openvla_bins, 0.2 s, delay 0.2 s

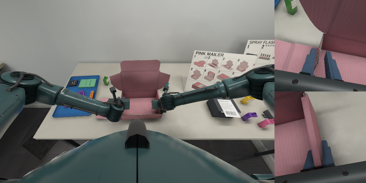R 135 90 677, -1 20 98, 100 -3 2, 9. L -96 44 642, -2 -21 98, 100 -2 2, 20. Base. Head 0 50. Camera 597, 0 -64 -76

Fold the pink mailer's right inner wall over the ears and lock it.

128 128 128 128 128 128 4 117 127 112 113 125 129 47 128 128 128 128 128
